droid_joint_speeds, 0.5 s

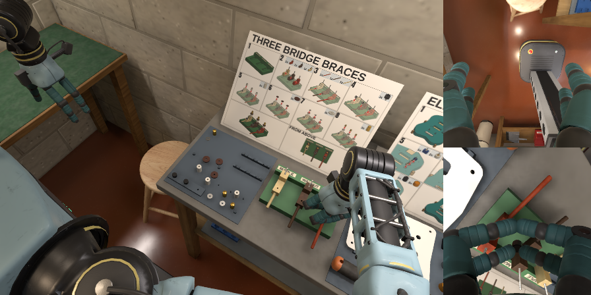R joints 83 76 -95 92 89 -78 -117, 457 -437 918, 0 1 -100, -69 73 1, 0, tips 19 -5 108, 19 6 108, -19 10 110, -19 -10 110. L joints -7 126 13 140 -62 66 -39, 318 249 1047, 0 0 -100, 0 -100 0, 112, tips 19 66 131, 19 -66 131, -19 -66 131, -19 66 131. Torso joints 729. Base. Camera 93 -344 1553, 51 29 -81, 52 -86 2

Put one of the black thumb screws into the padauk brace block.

[-0.04, -0.04, -0.01, -0.12, 0.03, 0.04, -0.12, 1.00, 0.000, 0.000, 0.000, 0.000, 0.000, 0.000, 0.000, 0.000, 0.000, 0.000, 0.000, 0.000, 0.00, 0.00, 0.00, 0.00, 0.00, 0.00, 0.00, 0.00, 0.000, 0.000, 0.000, 0.000, 0.000, 0.000, 0.000, 0.000, 0.000, 0.000, 0.000, 0.000, 0.000, 0.000, 0.000, 0.000]
